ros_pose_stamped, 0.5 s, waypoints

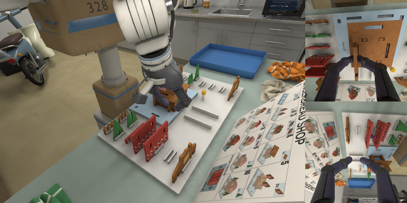R 475 -177 262, -1 34 -94, -100 0 1, 18, tips 0 -18 146, 0 17 146. L 298 29 160, 0 -5 -100, 0 100 -5, 1, tips 0 9 145, 0 -9 146. Base. Camera 654 -454 528, -52 60 -61, 78 62 -7
right_pose: {position: {x: 0.4746, y: -0.1765, z: 0.2619}, orientation: {x: -0.696, y: 0.697, z: 0.124, w: 0.119}}
right_gripper: {position: 0.0182}
right_thumb: {thumb_x: 0.0000, thumb_y: -0.0177, thumb_z: 0.1456}
right_index: {index_x: 0.0000, index_y: 0.0171, index_z: 0.1462}
left_pose: {position: {x: 0.2979, y: 0.0285, z: 0.1604}, orientation: {x: -0.002, y: -1.000, z: 0.024, w: 0.000}}
left_gripper: {position: 0.0014}
left_thumb: {thumb_x: 0.0000, thumb_y: 0.0086, thumb_z: 0.1451}
left_index: {index_x: 0.0000, index_y: -0.0094, index_z: 0.1459}
base: {forward: 0.0000, left: 0.0000, turn_left: 0.000}

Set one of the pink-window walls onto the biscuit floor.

right_pose: {position: {x: 0.4746, y: -0.1764, z: 0.2619}, orientation: {x: -0.696, y: 0.697, z: 0.124, w: 0.119}}
right_gripper: {position: 0.0188}
right_thumb: {thumb_x: 0.0000, thumb_y: -0.0173, thumb_z: 0.1456}
right_index: {index_x: 0.0000, index_y: 0.0180, index_z: 0.1463}
left_pose: {position: {x: 0.2981, y: 0.0308, z: 0.1583}, orientation: {x: 0.000, y: -1.000, z: 0.024, w: 0.001}}
left_gripper: {position: 0.0000}
left_thumb: {thumb_x: 0.0000, thumb_y: -0.0120, thumb_z: 0.1334}
left_index: {index_x: 0.0000, index_y: 0.0236, index_z: 0.1248}
